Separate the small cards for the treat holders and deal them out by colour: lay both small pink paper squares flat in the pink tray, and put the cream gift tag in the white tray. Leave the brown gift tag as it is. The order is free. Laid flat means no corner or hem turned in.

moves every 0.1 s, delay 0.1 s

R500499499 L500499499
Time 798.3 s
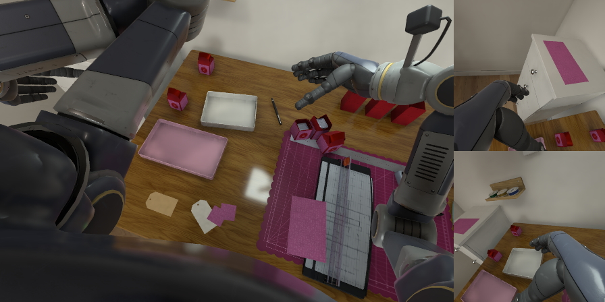C562 R536578328419559505514511598096t515488623i521606624m504606625r487607622l472604602e588611259 L414571330543565563590469469096t515512623i521394624m504394625r487393622l472396602e480535327

R500497499 L500497499
R500492499e500493500 L500492499e501494500
R500486499e499486499 L500486499e501485500
R500479498e500480500 L499480498e501480500
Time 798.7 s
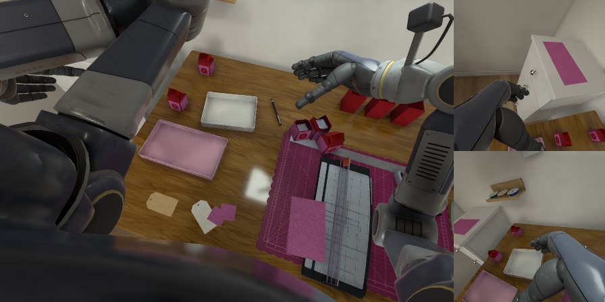C562 R536577328419559505514511598096t515488623i521606624m504606625r487607622l472604602e588611259 L414571330543565562590469469096t515512623i521394624m504394625r487393622l472396602e480535327

R499474498e502477503 L499474498e501479499
R499475499e502477503 L500474499e502480499
R500479499e500479501 L500479499e502481499
R500480499e500481500 L500481499e502481500
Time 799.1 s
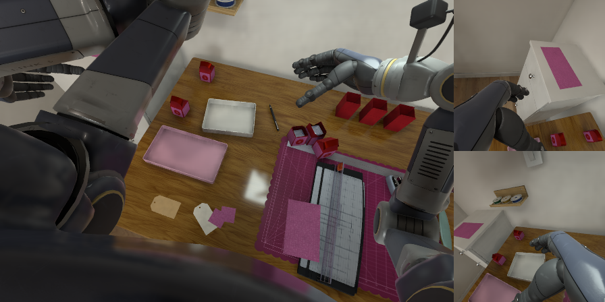C562 R536576328419559505514511598096t515488623i521606624m504606625r487607622l472604602e589610260 L414570330543565562590469469096t515512623i521394624m504394625r487393622l472396602e480535327

R500480499e500481500 L500480499e501481500
R500479499e500480500 L500479499e502481500
R500479499e500480500 L500479498e501481500
R500480499e500480499 L500480498e501481500
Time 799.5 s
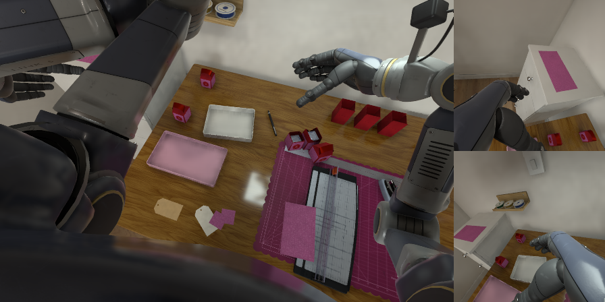C562 R536576328419559505514511598096t515488623i521606624m504606625r487607622l472604602e589610260 L414570330543565562590469469096t515512623i521394624m504394625r487393622l472396602e480535327

R500480499e500480500 L500480499e502480500
R500481499e499481499 L499481499e502481500
R499486498e497485496 L500486499e501483500
R499493498e498492496 L500493499
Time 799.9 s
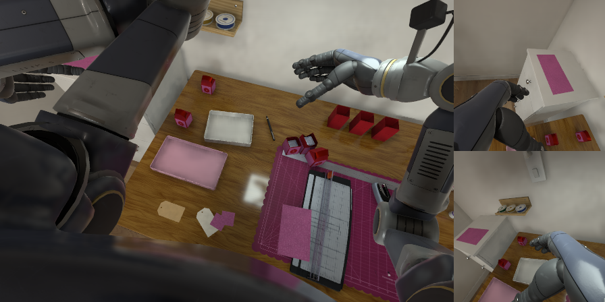C562 R536577328419559505514511598096t515488623i521606624m504606625r487607622l472604602e588611259 L414571330543565563590469469096t515512623i521394624m504394625r487393622l472396602e480535327

hold
hold
hold
hold
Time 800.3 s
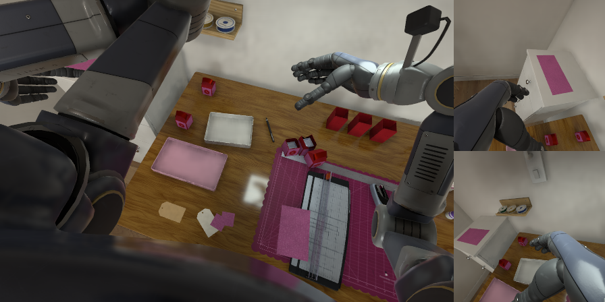C562 R536578328419559505514511598096t515488623i521606624m504606625r487607622l472604602e588611259 L414572330543565563590469469096t515512623i521394624m504394625r487393622l472396602e480535327

R500499499
Li499500500m500504500
Li498500500m500524497r500516501l500505502
Li496500500m501551480r500543492l502529507
Li495500500m502555456r502563465l506558491
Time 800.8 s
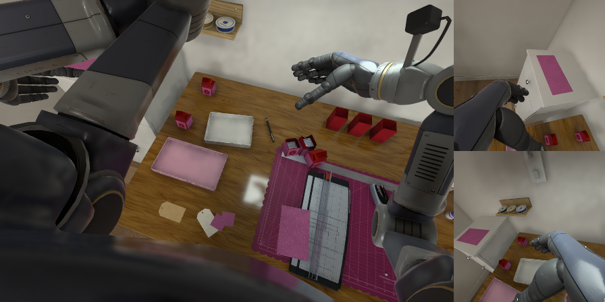C562 R536578328419559505514511598096t515488623i521606624m504606625r487607622l472604602e588611259 L414571330543565563590469469090t515512623i519394624m504420621r487412622l472405606e480535327

Lm502535456r503549448l507559464
Lm501513472r502523457l505534455
Lr501504479l501507467
L499500498m500501495l500499486
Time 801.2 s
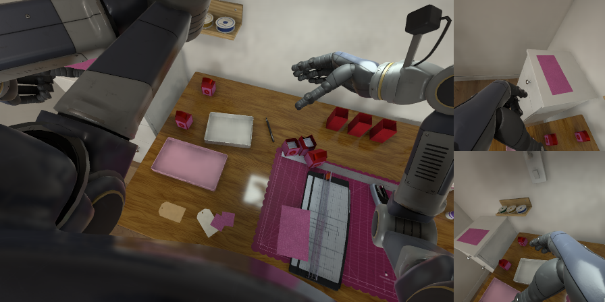C562 R536578328419559505514511598096t515488623i521606624m504606625r487607622l472604602e588611259 L414571330543565563590469469071t515512623i515396624m506456578r490460571l478461565e480535327

Lr500500498
Lr500499496l500501497
L500500499500500501500r500500498
L499500499499501503500r500500498l500500499
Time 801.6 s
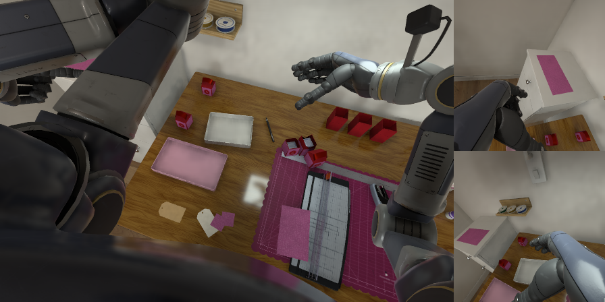C562 R536578328419559505514511598096t515488623i521606624m504606625r487607622l472604602e588611259 L414572330543565562590470469071t515512623i515396624m506456574r490460567l478461560e480535327

L497500499498501504500r500500499e502510502
L496501499498501506500
L495501499498502507500e503515503
L495501499497503508500e503519504
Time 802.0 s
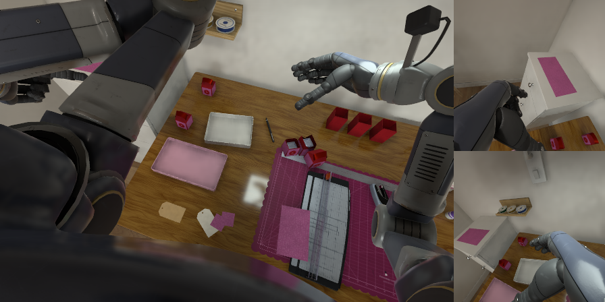C562 R536578328419559505514511598096t515488623i521606624m504606625r487607622l472604602e588611259 L413573330539571559592476468071t515512623i515396624m506456574r490460566l478461559e480540328

L494501500496503510500e504521502
L493502500495503512500e505524501
L493502500495504513500e504526501
L494502500494505514500e503529500
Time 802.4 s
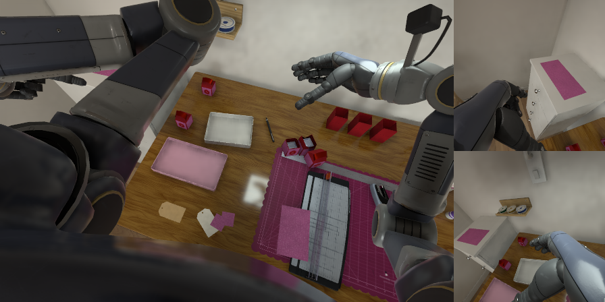C562 R536578328419559505514511598096t515488623i521606624m504606625r487607622l472604602e588611259 L409574330528581552593490465071t515512623i515396624m506456574r490460566l478461559e481550329

L494502501493506515500e504533499
L494502502492507516500e502534497
L494502503492508517500e502538496
L495502504492509518500e501539493
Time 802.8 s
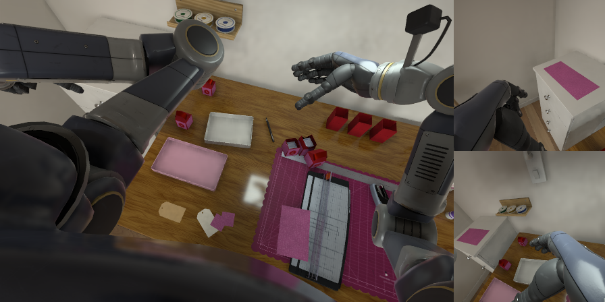C562 R536578328419559505514511598096t515488623i521606624m504606625r487607622l472604602e588611259 L406575331511591539589508455071t515512623i515396624m506456574r490460566l478461559e482565328

L496502505491510519500e500539490
L497503506490512519500e499541489
L499504507489513520500e497543485
L500505508488514520500e496544483
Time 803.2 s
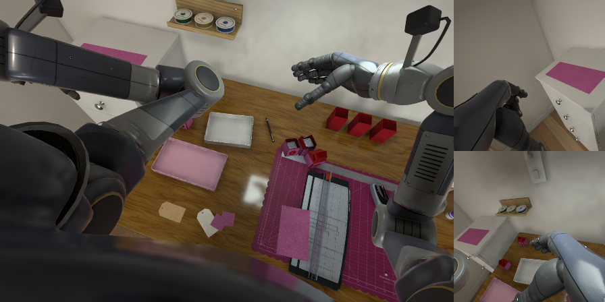C562 R536578328419559505514511598096t515488623i521606624m504606625r487607622l472604602e588611259 L404577333488596524574525437071t515512623i515396624m506456574r490460566l478461559e481583323

L502507509487515520500e494543479
L504508510487516520500e493543476
L507510510487517520500e492541472
L509514510486518519500e490540469
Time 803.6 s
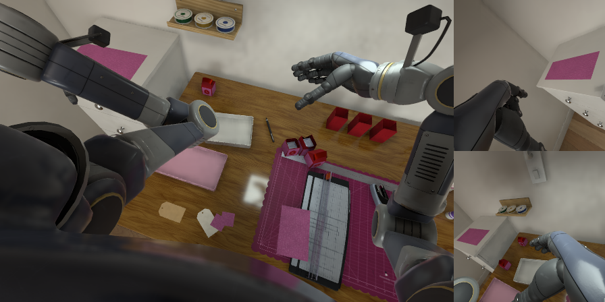C562 R536578328419559505514511598096t515488623i521606624m504606625r487607622l472604602e588611259 L405581338462592510547529417071t515512623i515396624m506456574r490460566l478461559e477602313

L511517510485519519500e488538465
L513519509484521518500e486536464
L515522509484522517500e484531462
L516526508484522516500e483529459
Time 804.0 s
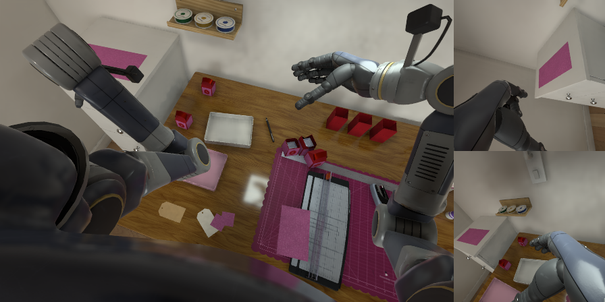C562 R536578328419559505514511598096t515488623i521606624m504606625r487607622l472604602e588611259 L410589342440580505511514402071t515512623i515396624m506456574r490460566l478461559e471617297

L519528507484523516500e482526457
L522530507486524514500e480522456
L526533506487525511500e479517456
L529536505488526509500e479513455
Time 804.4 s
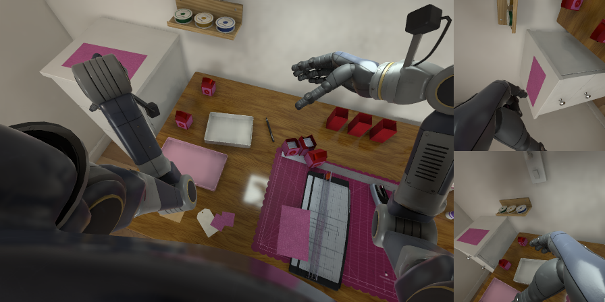C562 R536578328419559505514511598096t515488623i521606624m504606625r487607622l472604602e588611259 L419602346426566513474490404071t515512623i515396624m506456574r490460566l478461559e462627277

L534540502489526506500e478509455
L538542498490526502500
L541543493491526498500
L544544486491525495500
